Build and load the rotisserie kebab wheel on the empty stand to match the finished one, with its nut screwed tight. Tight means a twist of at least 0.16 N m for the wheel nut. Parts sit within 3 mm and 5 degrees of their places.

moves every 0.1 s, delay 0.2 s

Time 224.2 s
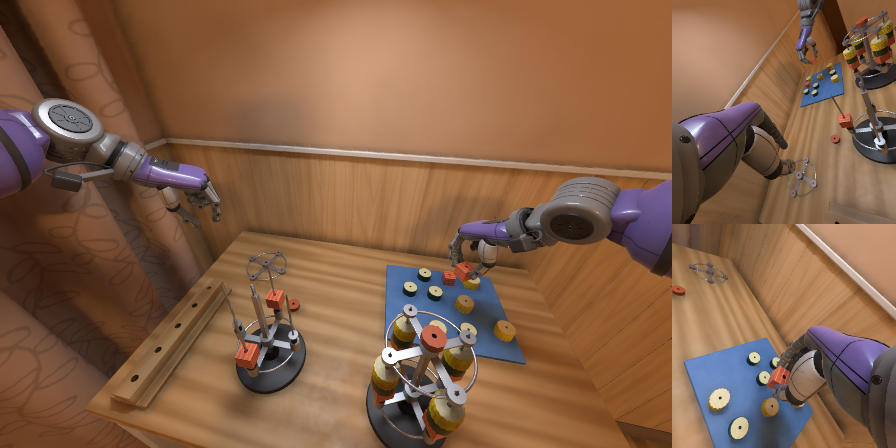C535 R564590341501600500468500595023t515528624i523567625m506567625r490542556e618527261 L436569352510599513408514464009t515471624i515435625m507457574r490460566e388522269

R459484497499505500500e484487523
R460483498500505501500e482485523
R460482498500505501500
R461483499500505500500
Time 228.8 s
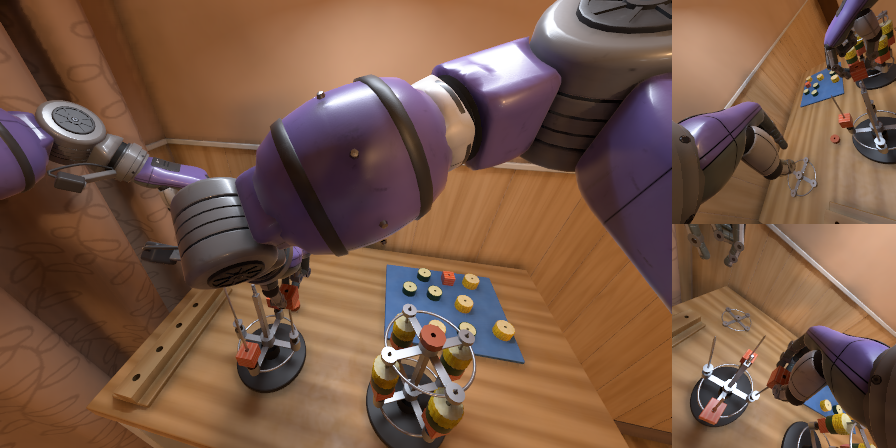C535 R480578315500600500520500598023t515528624i524567625m506567625r489543556e545504298 L434568352510599513408514464009t515471624i515435625m507457574r490460566e388520269

R500505500
R499505500
R499505501
R500505501
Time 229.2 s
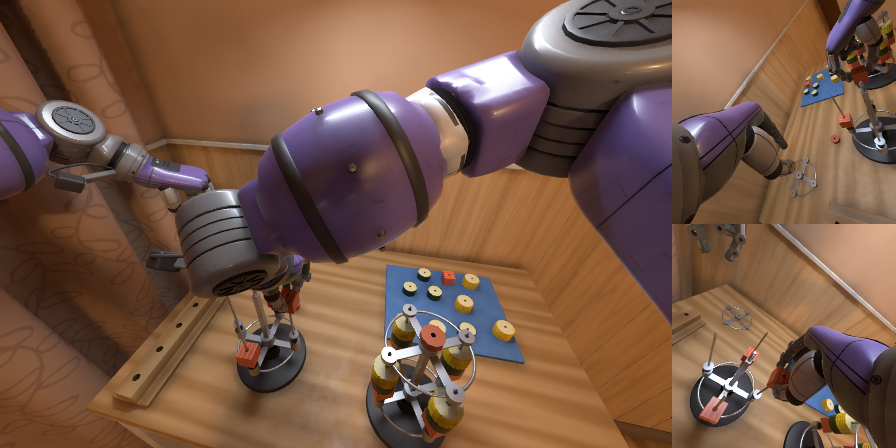C535 R479581315500600500520500598023t515528624i524567625m506567625r489543556e544505299 L434568352510599513408514464009t515471624i515435625m507457574r490460566e388520269

R500505500
R500506499
R500506499
R500505500
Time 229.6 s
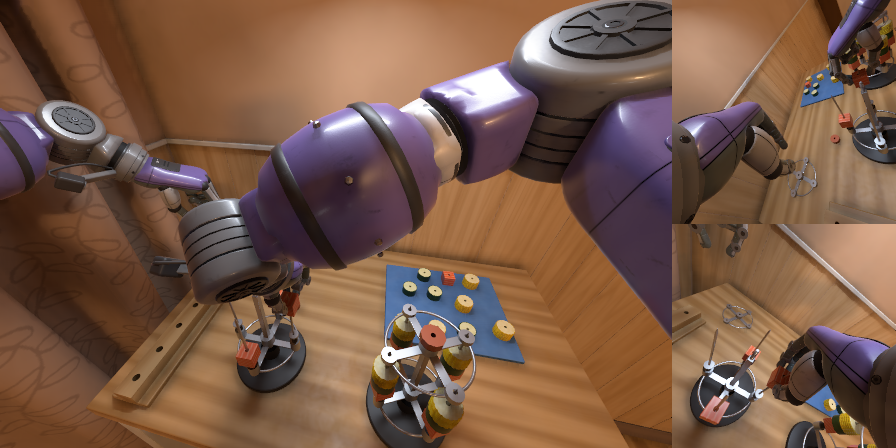C535 R479583315500600500520500598023t515528624i524567625m506567625r489543556e543507299 L434568352510599513408514464009t515471624i515435625m507457574r490460566e388520269

R501505500e498499500
R501506500
R500506500
R500505500t502508499i499496499
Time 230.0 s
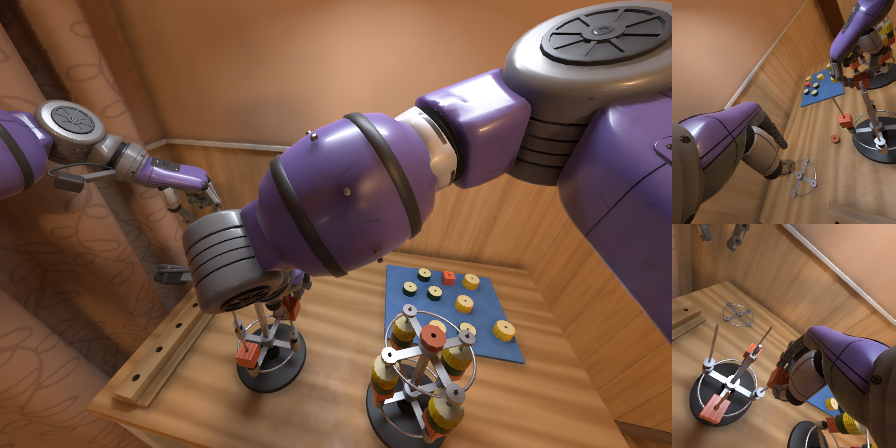C535 R481588315500600500521500598023t515528624i524567625m506567625r489543556e544509299 L435570352510599513408514464009t515471624i515435625m507457574r490460566e388522270

R501506500
R500506500
R499505500
R499505500
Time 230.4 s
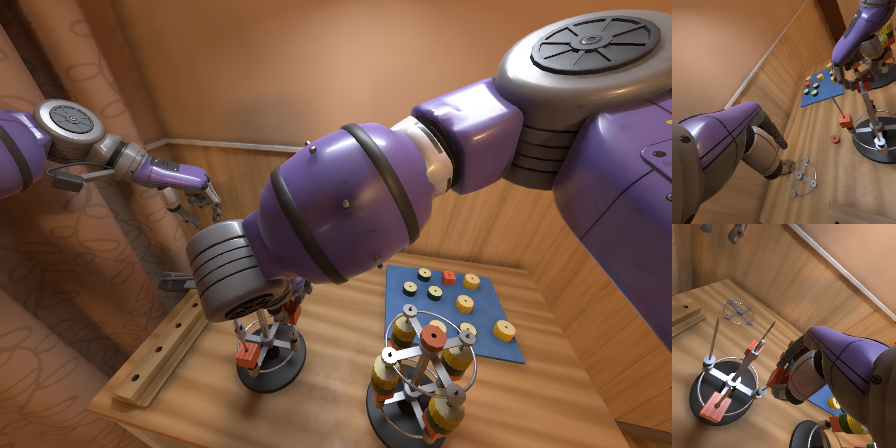C535 R481590315500600500521500598023t516528624i523567625m506566625r489543556e543511300 L436569352510599513408514464009t515471624i515435625m507457574r490460566e388522270

R500505500
R500505500t500508498
R501506500
R501506501
